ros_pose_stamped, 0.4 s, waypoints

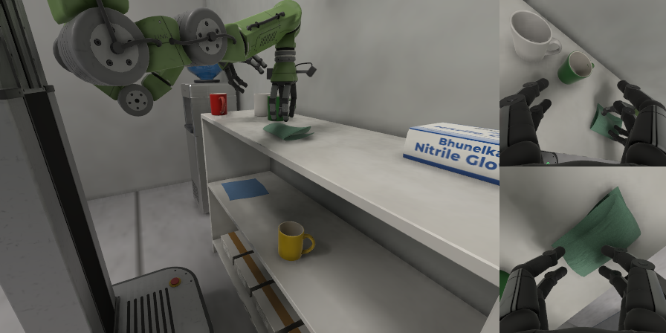R 529 -25 906, 0 0 -100, -74 -67 0, 53, tips 18 -34 147, 18 36 147, -18 34 147, -18 -34 147. L 520 179 1013, 74 -19 -64, 26 -80 54, 104, tips 18 60 147, 18 -59 147, -18 -60 147, -18 60 147. Camera 124 -648 1018, 39 85 -36, 91 -42 -2
right_pose: {position: {x: 0.5292, y: -0.0252, z: 0.9060}, orientation: {x: 0.915, y: -0.404, z: 0.002, w: 0.001}}
right_gripper: {position: 0.0533}
right_thumb: {thumb_x: 0.0183, thumb_y: -0.0337, thumb_z: 0.1467}
right_index: {index_x: 0.0184, index_y: 0.0356, index_z: 0.1469}
right_middle: {middle_x: -0.0184, middle_y: 0.0338, middle_z: 0.1466}
right_ring: {ring_x: -0.0184, ring_y: -0.0342, ring_z: 0.1468}
left_pose: {position: {x: 0.5200, y: 0.1788, z: 1.0126}, orientation: {x: 0.874, y: 0.238, z: 0.367, w: 0.211}}
left_gripper: {position: 0.1035}
left_thumb: {thumb_x: 0.0183, thumb_y: 0.0600, thumb_z: 0.1469}
left_index: {index_x: 0.0184, index_y: -0.0595, index_z: 0.1469}
left_middle: {middle_x: -0.0184, middle_y: -0.0599, middle_z: 0.1466}
left_ring: {ring_x: -0.0184, ring_y: 0.0599, ring_z: 0.1465}

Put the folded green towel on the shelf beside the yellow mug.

right_pose: {position: {x: 0.5240, y: -0.0416, z: 0.9120}, orientation: {x: 0.801, y: -0.598, z: 0.002, w: 0.001}}
right_gripper: {position: 0.0530}
right_thumb: {thumb_x: 0.0183, thumb_y: -0.0338, thumb_z: 0.1466}
right_index: {index_x: 0.0184, index_y: 0.0345, index_z: 0.1466}
right_middle: {middle_x: -0.0184, middle_y: 0.0343, middle_z: 0.1469}
right_ring: {ring_x: -0.0184, ring_y: -0.0347, ring_z: 0.1470}
left_pose: {position: {x: 0.5201, y: 0.1788, z: 1.0124}, orientation: {x: 0.874, y: 0.238, z: 0.367, w: 0.211}}
left_gripper: {position: 0.1042}
left_thumb: {thumb_x: 0.0183, thumb_y: 0.0602, thumb_z: 0.1469}
left_index: {index_x: 0.0184, index_y: -0.0603, index_z: 0.1467}
left_middle: {middle_x: -0.0184, middle_y: -0.0603, middle_z: 0.1464}
left_ring: {ring_x: -0.0184, ring_y: 0.0605, ring_z: 0.1463}
